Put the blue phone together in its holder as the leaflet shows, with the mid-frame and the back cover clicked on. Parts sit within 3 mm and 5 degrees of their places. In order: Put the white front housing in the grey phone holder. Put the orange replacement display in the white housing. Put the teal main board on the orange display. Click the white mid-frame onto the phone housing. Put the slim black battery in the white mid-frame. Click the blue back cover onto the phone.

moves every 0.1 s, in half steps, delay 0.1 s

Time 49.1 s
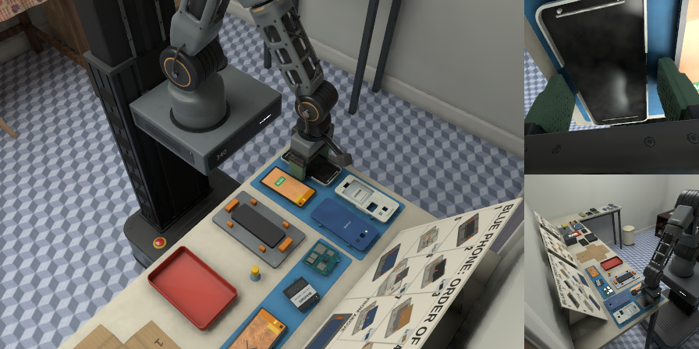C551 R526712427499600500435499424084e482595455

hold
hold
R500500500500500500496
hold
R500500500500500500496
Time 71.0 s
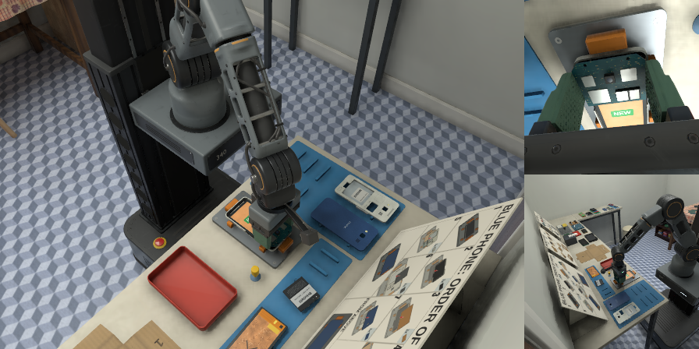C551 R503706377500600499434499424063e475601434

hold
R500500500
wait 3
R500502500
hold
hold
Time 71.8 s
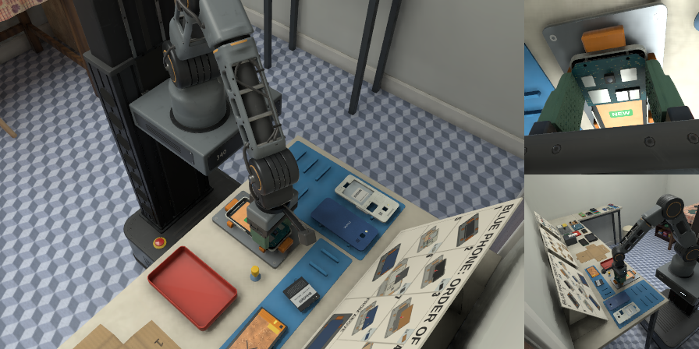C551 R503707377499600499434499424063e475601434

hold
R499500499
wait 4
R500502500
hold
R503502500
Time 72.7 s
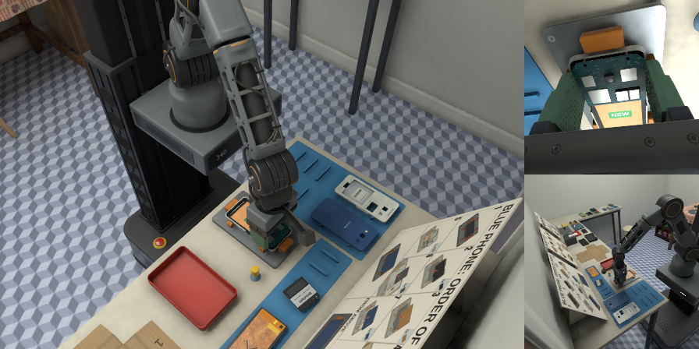C551 R503707377499600499434499424063e475601434

hold
hold
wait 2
R497500500
hold
hold
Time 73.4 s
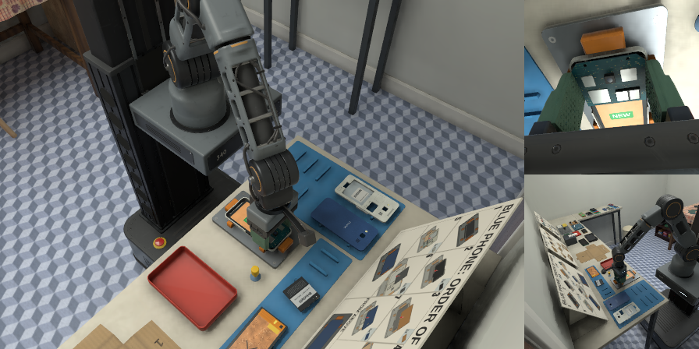C551 R503707377500600499434499424063e475601434

hold
R500500500500500500519
hold
hold
hold
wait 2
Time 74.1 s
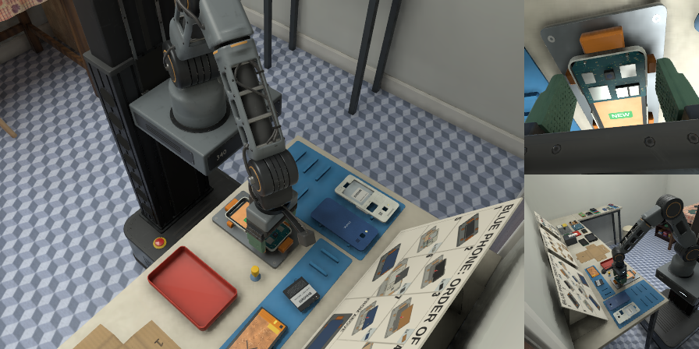C551 R503707377500600499434499425082e475601434

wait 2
R503494500
R503488500
R507484504
R514484508
R530486518
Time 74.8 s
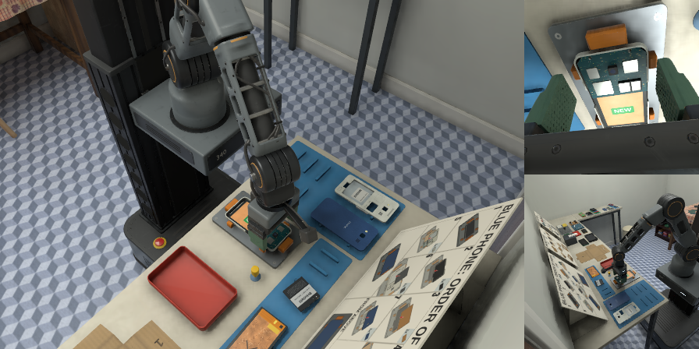C551 R505705378500600499434499425082e475600436

R541490527
R550496532
R555498535501500499497
R560500539
R561500540
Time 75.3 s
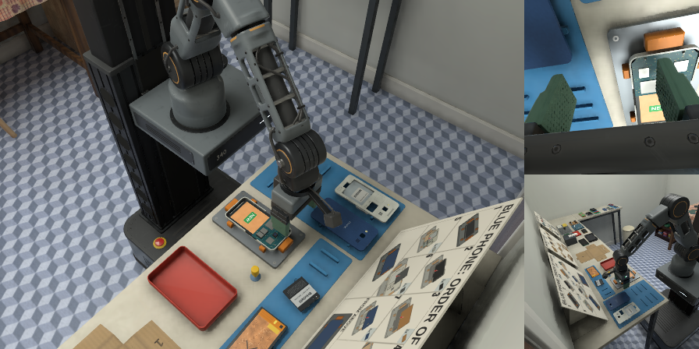C551 R518703386500600500434500425082e480600439

R563502542
R563504539500500500496
R565502539
R564500538
R560502536
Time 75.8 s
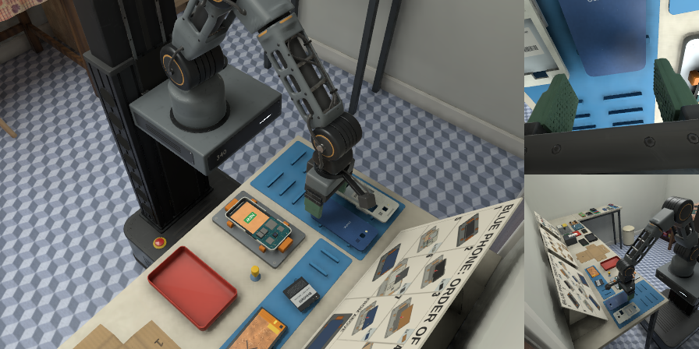C551 R534704396499600499434499425077e486601442

R555504532
R550506529
R543510525500500500497
R534516520
R528522514
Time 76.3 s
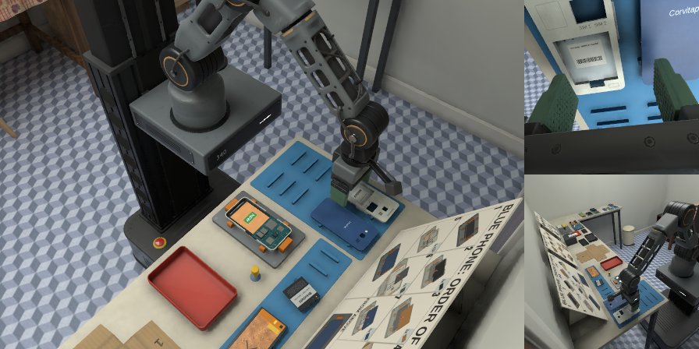C551 R548706404499600499434499425077e494604444

R518518510
R510510507
R506502503
hold
hold
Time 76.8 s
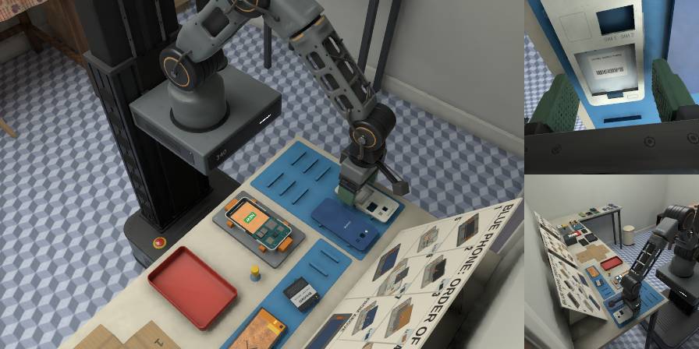C551 R551709406499600499434499425074e497606444

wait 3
R500502500
R499504501
R499506501
R499506499
R499506499
R500506500
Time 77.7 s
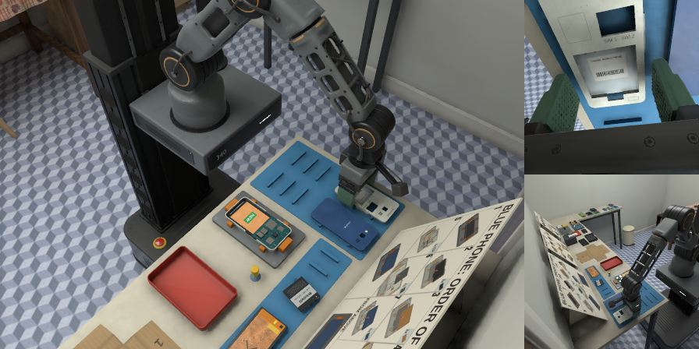C551 R551710406499600499434499425074e497606443

R501506501
hold
hold
hold
R500498500501500499495
hold
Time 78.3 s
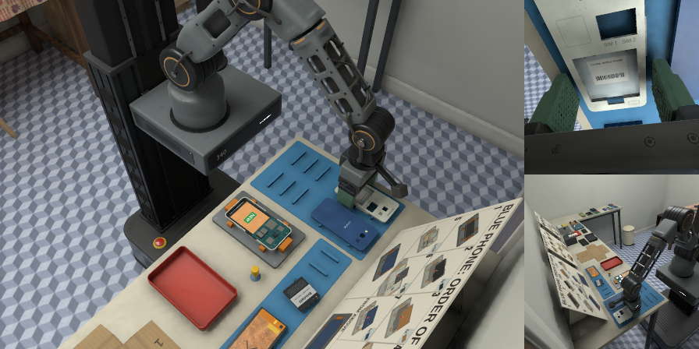C551 R551711406500600499434499425074e497607443

R499500499500500500500
hold
R500500500500500500495
hold
R500500500500500500495
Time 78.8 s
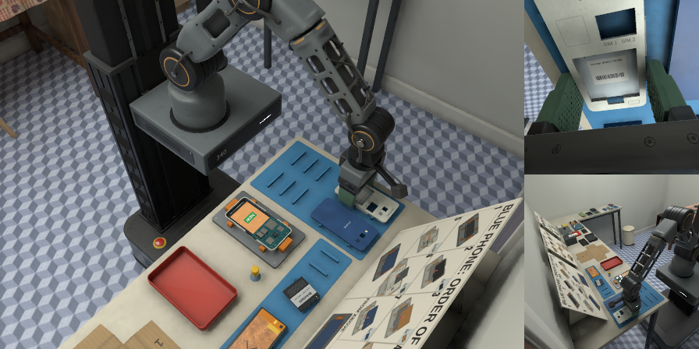C551 R551711406500600500434500425064e497607443

hold
R500500500500500500495
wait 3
R500494500
R500488500
R497480500
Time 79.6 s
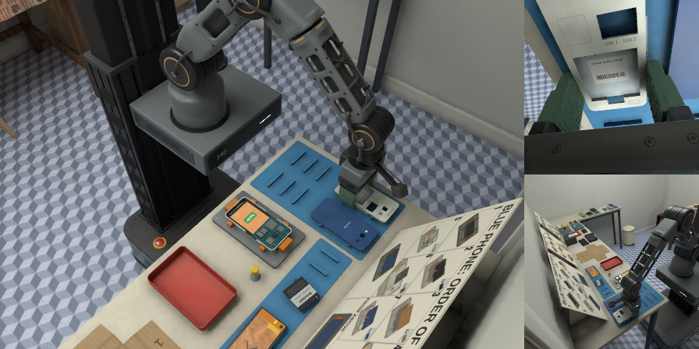C551 R551709406500600500434500425063e497606443

R494474500
R487472496
R477476492
R460480486
R445482482
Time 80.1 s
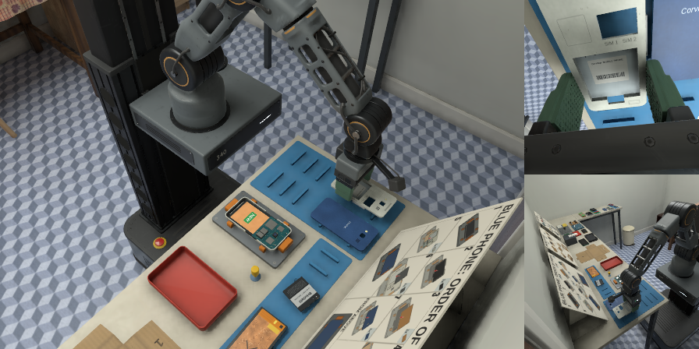C551 R546703404500600500434500425063e491602445

R436488479
R435496478
R435500478
R431502477
R428502477
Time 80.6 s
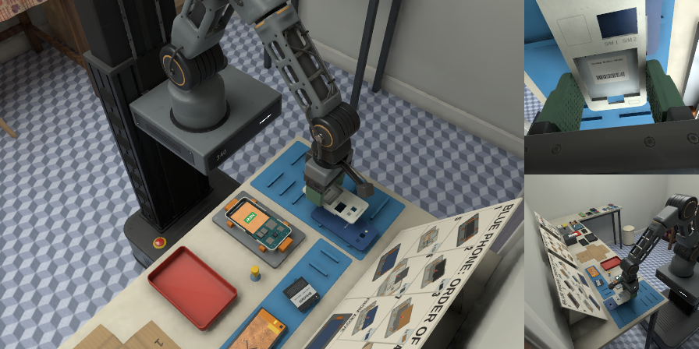C551 R528702398500600500434500425063e482598445

R426500478
R426498481
R428500482
R431502479
R436500476
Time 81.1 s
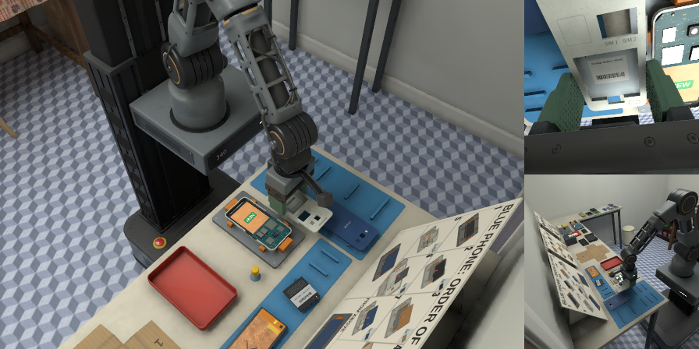C551 R510702394500600500434500424063e475596446

R442498479499498501500
R446500483
R455504486
R460506486
R467514490
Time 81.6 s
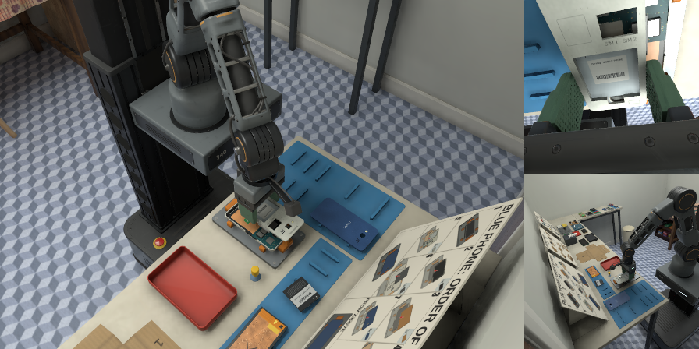C551 R495702388500600499435500424063e469595445

R474520495
R483518497
R490510499
R494504500
hold
